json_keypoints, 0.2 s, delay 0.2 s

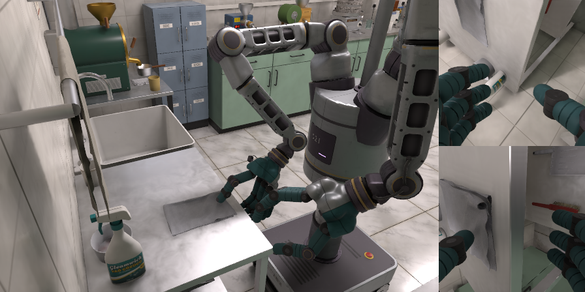R 580 20 846, 74 0 -67, -67 -1 -74, 127, tips 0 -79 232, 37 76 235, 0 76 234, -37 76 234. L 634 350 1038, 64 -45 -63, -7 77 -63, 70, tips 0 51 232, 37 -48 235, 0 -48 235, -37 -48 234. Camera 1034 856 1695, -36 -78 -52, -91 42 0
{"right": {"points": [490.5, 20.7, 926.0, 628.7, 20.7, 899.9, 530.3, 19.6, 791.2], "thumb": [0.0, -78.7, 232.0], "index": [36.8, 76.4, 234.5], "middle": [0.0, 76.3, 234.5], "ring": [-36.8, 76.3, 234.4]}, "left": {"points": [557.8, 404.2, 1113.0, 630.6, 384.5, 1009.3, 637.4, 314.9, 1066.6], "thumb": [0.0, 50.8, 231.7], "index": [36.8, -47.9, 234.6], "middle": [0.0, -47.9, 234.6], "ring": [-36.8, -47.5, 234.2]}}

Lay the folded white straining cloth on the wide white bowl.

{"right": {"points": [491.8, 20.1, 915.8, 630.1, 20.4, 889.7, 531.3, 19.3, 780.7], "thumb": [0.0, -78.5, 232.0], "index": [36.9, 76.1, 234.5], "middle": [0.0, 75.9, 234.5], "ring": [-36.9, 76.0, 234.4]}, "left": {"points": [557.6, 404.3, 1112.9, 630.4, 384.5, 1009.3, 637.1, 315.2, 1066.4], "thumb": [0.0, 50.9, 231.6], "index": [36.9, -47.9, 234.5], "middle": [0.0, -47.9, 234.5], "ring": [-36.9, -47.6, 234.2]}}
